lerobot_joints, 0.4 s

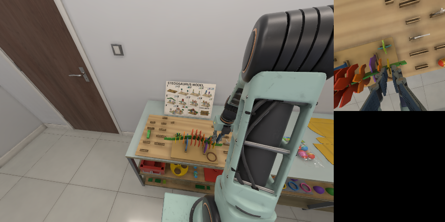R joints -4 22 -22 124 13 36 -26, 409 -104 148, 0 -1 -100, -1 -100 1, 13. Torso joints 353. Base. Camera 3 145 735, 73 9 -68, 12 -99 0
{"j1.pos": -4.3, "j2.pos": 22.2, "j3.pos": -22.1, "j4.pos": 123.5, "j5.pos": 13.4, "j6.pos": 36.2, "j7.pos": -26.4, "grip.pos": 10, "t1.pos": 353.5, "forward.pos": 0.0, "left.pos": 0.0, "turn_left.pos": 0.0}

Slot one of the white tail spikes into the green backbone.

{"j1.pos": -5.2, "j2.pos": 17.9, "j3.pos": -23.4, "j4.pos": 121.8, "j5.pos": 10.1, "j6.pos": 41.8, "j7.pos": -25.8, "grip.pos": 16, "t1.pos": 353.4, "forward.pos": 0.0, "left.pos": -0.1, "turn_left.pos": 0.0}
